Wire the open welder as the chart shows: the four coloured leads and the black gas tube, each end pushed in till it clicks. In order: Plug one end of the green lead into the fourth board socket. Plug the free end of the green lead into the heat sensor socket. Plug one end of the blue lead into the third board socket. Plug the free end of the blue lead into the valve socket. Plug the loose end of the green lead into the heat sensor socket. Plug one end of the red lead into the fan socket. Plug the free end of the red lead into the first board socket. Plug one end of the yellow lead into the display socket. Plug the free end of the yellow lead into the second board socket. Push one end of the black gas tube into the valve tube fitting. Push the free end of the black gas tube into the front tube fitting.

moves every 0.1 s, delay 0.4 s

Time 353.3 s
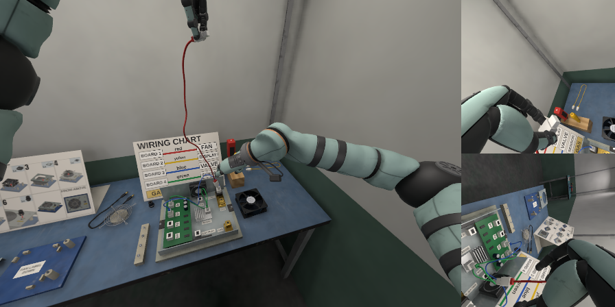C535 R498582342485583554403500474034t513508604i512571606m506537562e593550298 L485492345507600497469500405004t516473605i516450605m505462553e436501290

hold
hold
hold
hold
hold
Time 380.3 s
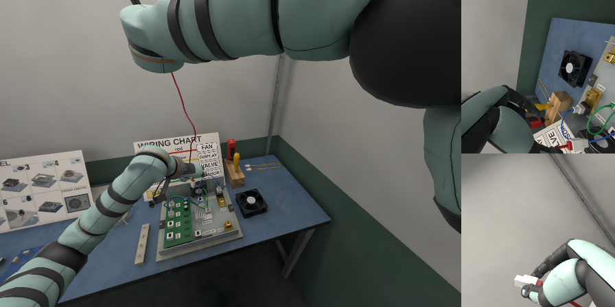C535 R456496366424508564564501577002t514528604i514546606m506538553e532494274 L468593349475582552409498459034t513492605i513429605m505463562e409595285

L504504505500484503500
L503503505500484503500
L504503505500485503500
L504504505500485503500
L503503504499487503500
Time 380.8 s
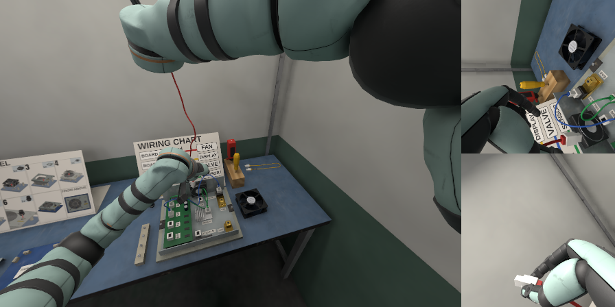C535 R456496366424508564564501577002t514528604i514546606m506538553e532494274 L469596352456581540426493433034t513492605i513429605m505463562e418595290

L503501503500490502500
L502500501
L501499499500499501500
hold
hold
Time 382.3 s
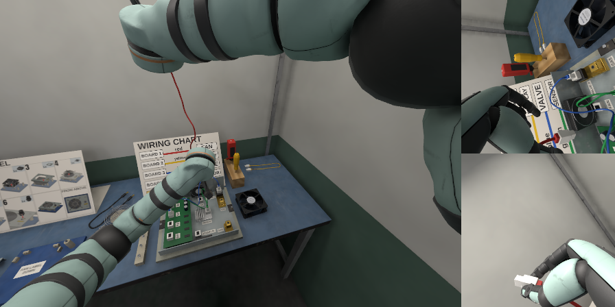C535 R456496366424508564564501577002t514528604i514546606m506538553e531494274 L469600356442578523450488415033t513492605i513429605m505463562e428595293

L493510504
L495507502500500501500t499496500i500505500
Rt502525489 L497505500t499496500i500504500
Lt500496500
L500499499t500494499i500507499
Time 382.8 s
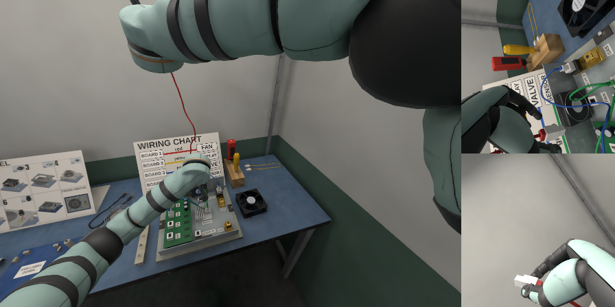C535 R456496366424508564564501577002t514528604i514546606m506538553e532494274 L464608359440577522451486414024t513486605i513436605m505463562e423596291

Lt500498500i500501500
Lt500496500i500505500
Lt500496500
Lt500495500i500505500
Lt500495500i500505500
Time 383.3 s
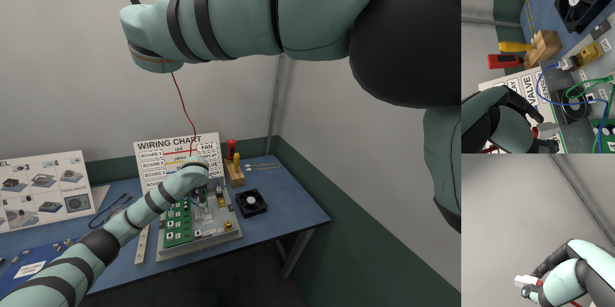C535 R456496366424508564564501577002t514528604i514546606m506538553e531494274 L463609360440577522451486414015t513480604i513443605m505463562e422596291

Lt500496500i500505500
Lt500496500i501505500
Lt500495500i501505500
Lt500495500i501505500
Lt500491497i501509496m500500499
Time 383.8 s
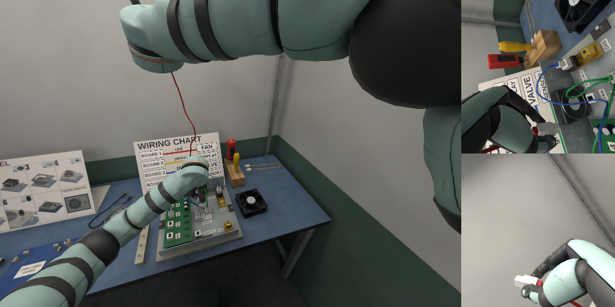C535 R456496366424508564564501577002t514528604i514546606m506538553e531494274 L463609360440577522451486414006t513475605i513449605m505463562e422596291

Lt502482493i503519491m500500497
Lt503474488i505525486
Lt503475488m500500497
Lt504474488i504525487m500500497
hold
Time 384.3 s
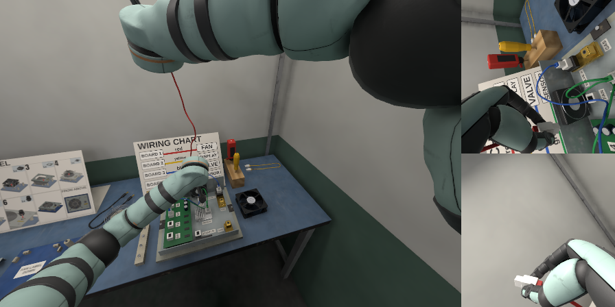C535 R456496366424508564564501577002t514528604i514546606m506538553e531494274 L463609360440577522451486414001t513472605i514453605m506463561e422596291

Lm500500497
hold
hold
R513509502495498503500 L499502501501504498500m500500498
R523520506489496506500 L498507503501508496500
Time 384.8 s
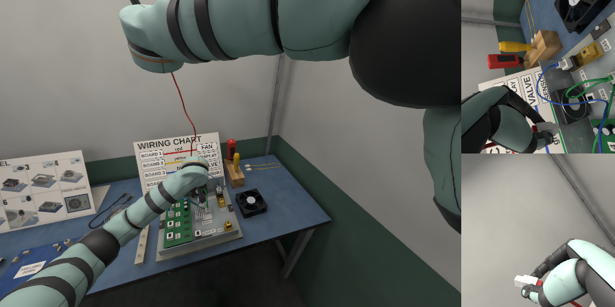C535 R456496366424508564564501577002t514528604i514546606m506538553e531494274 L463609360440577522451486414000t512471604i513453605m506463556e422596291

R527525508487495507500e529500513 L497510505500512494500
R527527509487495507500 L496512507500515493500m500499498
R525530510487495507500 L495513507500516492500
R524529510488495507500 L495512507501516492500
R524530510487495507500 L494513507501516492500
R524530509487494507500 L495513507501516492500
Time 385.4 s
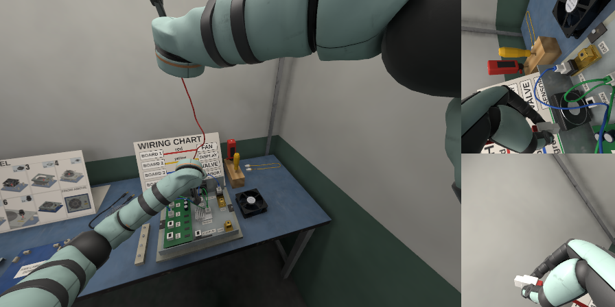C535 R465505369419510558559518579002t514528604i514546606m506538553e544493279 L462613362449580530438490422000t512471604i513453605m506463554e414595287

R525529508487494507500 L495514507501515492500
R525529508487495507500 L496514506501513493500
R525530506488495507500 L496514505501511495500
R525530504488495507500 L497514504500509496500
R526531503487495507500 L498514502500507496500
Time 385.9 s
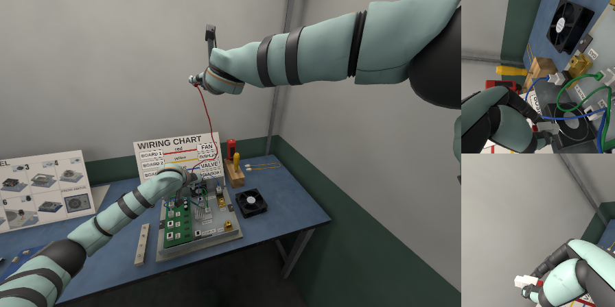C535 R477522375412512547547545576001t513528604i514546606m506538553e561501288 L460622367472586543417501444001t512471604i513453605m506462552e405595282

R527532503487495507500 L499514501501505497500
R524530501487494507500 L500514500
R518527500488494507500 L500514499500501500500
R510523499488495507500 L501515498
R504519499487495507500 L501515498t506475488
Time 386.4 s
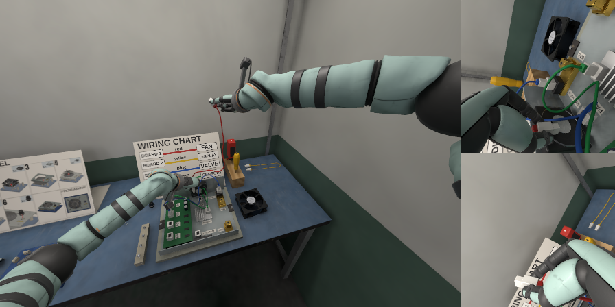C535 R490540378407509536532568566001t513528604i514546606m506538553e576514295 L458631370488587547409509459001t512471604i513453605m506462552e403596280

R500515499487495507500 L500513499
R500510499489495507500 L500510499
R500505498494497504500 L500504498t502474488i505526486
R500500498498499502500
R501498498
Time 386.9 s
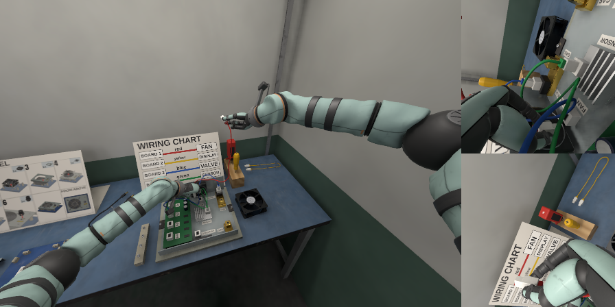C535 R496554379403504525516586549001t513528604i514546606m506538553e582531299 L458640370489587548408510461001t513471604i513453605m506462552e405599279

hold
hold
hold
R500499499
hold
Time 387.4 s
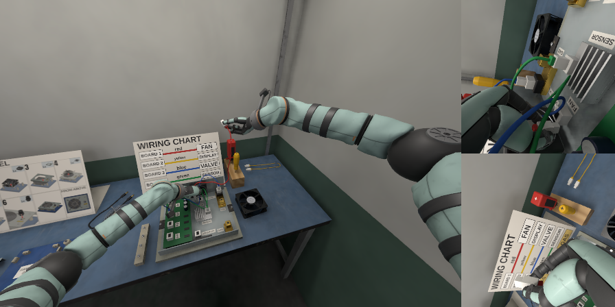C535 R496556379402500521510590542001t513528604i514546606m506538553e583534300 L458642370489587548408510461000t513470604i514452605m506462552e405599278

R500498498
R500498498
hold
hold
L502500499503500498500
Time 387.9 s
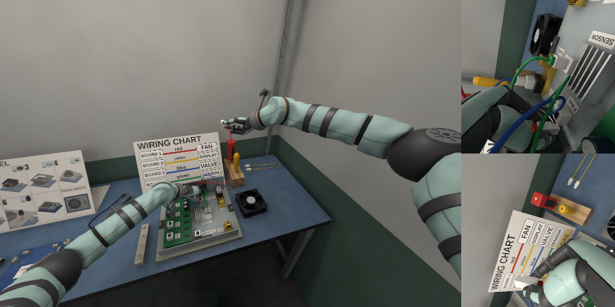C535 R496556379402501521510590542001t513528604i514546606m506538553e582534300 L458642370489587548408510461000t511470604i514452605m506462552e405599278

L503502498507500497500
Rt505525489 L504501498508500498500
L505501498507500498500
L507500500
L509500500
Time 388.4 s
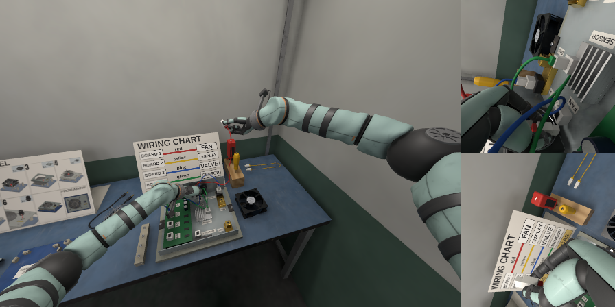C535 R496556379402501521510590542001t513528604i514546606m506538553e582534300 L458643370491586550409513461000t510470604i514452605m506462552e405601276

L509499501
L507498501
hold
hold
L501498498
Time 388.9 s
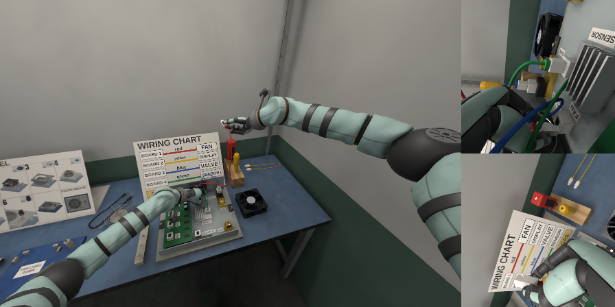C535 R496556379402501522510590542001t513528604i514546606m506538553e582534300 L462644371492582557409518463000t510470603i514452605m506462552e408604276

hold
hold
hold
L500497499500497497500
L500497500501494494500
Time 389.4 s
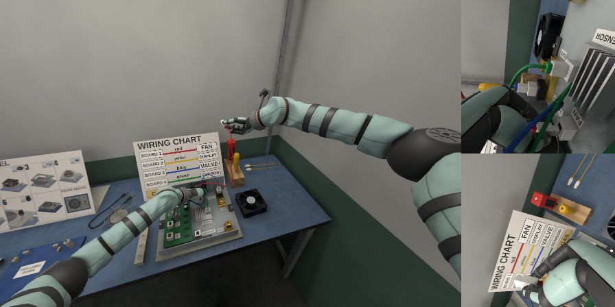C535 R496556379402501521510590542001t513528604i514546606m506538553e582534300 L463643371492582557409518463000t509470603i514452605m506462552e408604276

L500497500501492493500
L501497499500493494500
L501498498500496497500
L500498499
hold
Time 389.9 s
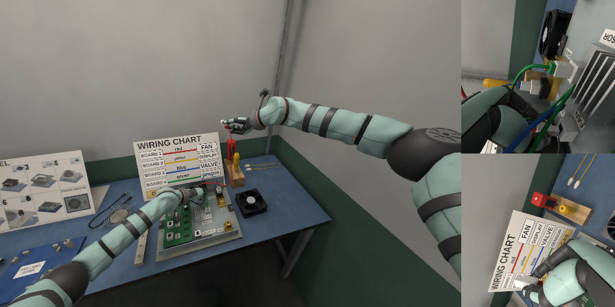C535 R496556379402501521510590542001t513528604i514546606m506538553e582534300 L463643371494582557414525456000t509470603i514452605m506462552e410607274

hold
L501499499502498499500
L502499498503497498500
L501500498502498499500
L501500499
L501500499
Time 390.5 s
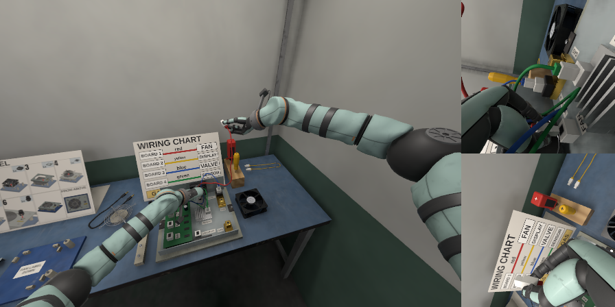C535 R496556379402501522510590542001t513528604i514546606m506538553e582534300 L463643371494582557416527452000t509470603i514452605m506462552e411609272

L500501499
L500502499
L501502499
L501503499
L501504499
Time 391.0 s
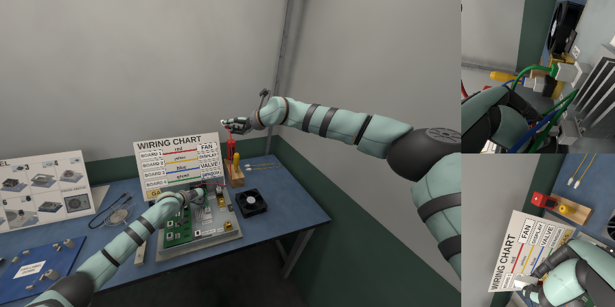C535 R496556379402501521510590542001t513528604i514546606m506538553e582534300 L463644371494581559418529451000t509470603i514452605m506462552e412611271

hold
hold
hold
L500501500
L499499499
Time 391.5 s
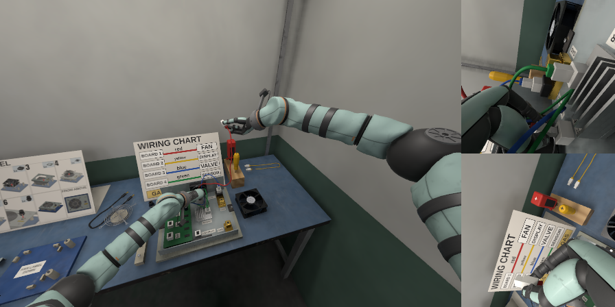C535 R496556379402501521510590542001t513528604i514546606m506538553e582535301 L464645372494581559418530451000t507469603i514453605m506462552e412611272

L499497499
L500495498
hold
L500497497
hold
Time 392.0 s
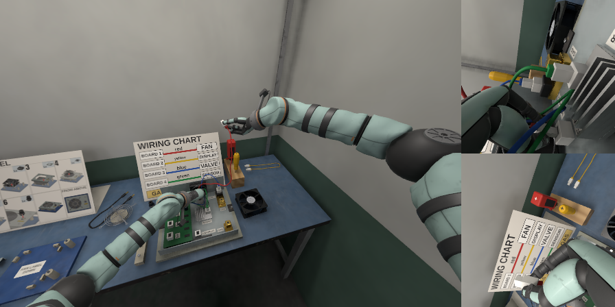C535 R496556379402501522510590542001t513528604i514546606m506538553e582535301 L463645371494581559418529451000t507469603i514453605m506462552e412611271

hold
hold
L501498498
L501498497
L501499498
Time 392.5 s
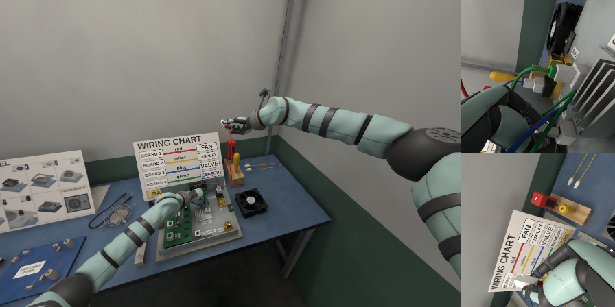C535 R496556379402501522510590542001t513528604i514546606m506538553e582534301 L463644371494581559418529451000t507469603i514453605m506462552e412611270

hold
L501500498
L501502498
L500501499
hold
hold
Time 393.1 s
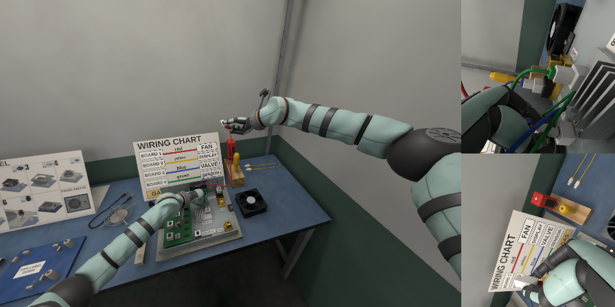C535 R496556379402501521510590542001t513528604i514546606m506538553e582534300 L464644370494581559418529451000t507469603i514453605m506462552e412611270

hold
hold
L500498499
L500497499
hold
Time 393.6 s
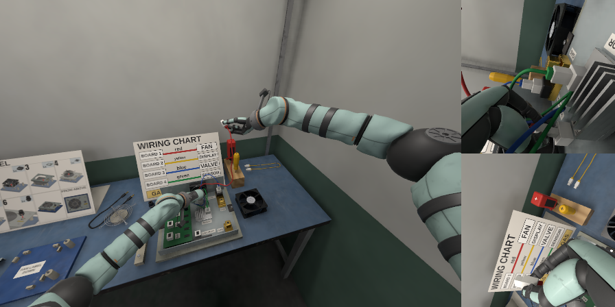C535 R496556379402501522510590542001t513528604i514546606m506538553e582535301 L464644370494581559418530451000t507469603i514453605m506462552e412611270

L500497500
L501498500
L501500499
L501501499
L500501499
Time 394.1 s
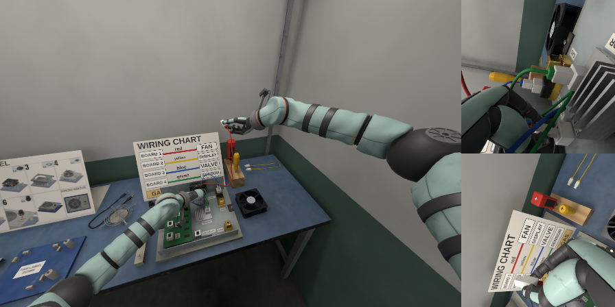C535 R496556379402501521510590542001t513528604i514546606m506538553e582534300 L464644370494581558418529451000t507469603i514453605m506462552e412611270

hold
L500500499
hold
hold
L499499498500498498500
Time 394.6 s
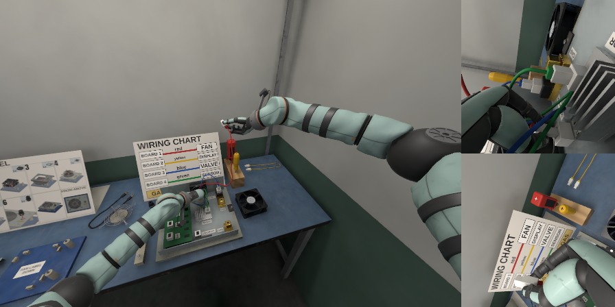C535 R496556379402501522510590542001t513528604i514546606m506538553e582534301 L464645371494581559418529451000t506469603i514453605m506462552e412611270

L498499498501497497500
L498499498501497497500
L497499498501497497500
L498500498501498498500
hold
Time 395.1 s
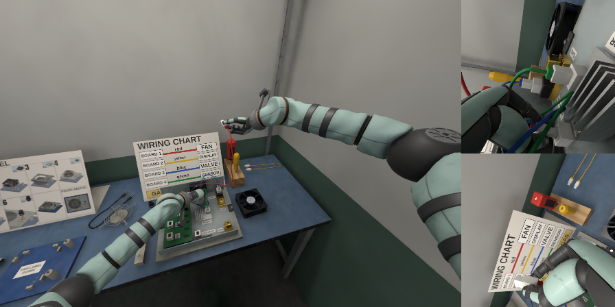C535 R496556379402501522510590542001t513528604i514546606m506538553e582535300 L464645370495581559419531450000t506469603i514453605m506462552e413612269

L498501498
L498502499
hold
hold
hold
